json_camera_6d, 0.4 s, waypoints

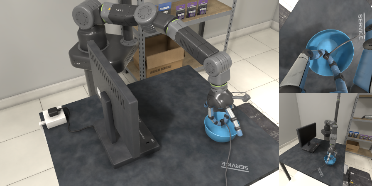R 327 112 1056, 21 85 48, -93 33 -19, 9, tips 0 -13 146, 114 0 129, 0 12 146, -114 0 129. Camera 836, -3 -76 -65
{"arm": {"position": [0.327, 0.112, 1.056], "rotation": [0.314, 0.404, -0.859, -0.927, 0.326, -0.185], "gripper": 0.009, "thumb": [0.000, -0.013, 0.146], "index": [0.114, 0.000, 0.129], "middle": [0.000, 0.012, 0.146], "ring": [-0.114, 0.000, 0.129]}}

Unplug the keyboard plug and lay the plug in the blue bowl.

{"arm": {"position": [0.327, 0.129, 1.070], "rotation": [0.314, 0.406, -0.859, -0.927, 0.325, -0.185], "gripper": 0.000, "thumb": [0.000, 0.016, 0.126], "index": [0.115, 0.000, 0.128], "middle": [0.001, -0.028, 0.110], "ring": [-0.115, 0.000, 0.128]}}
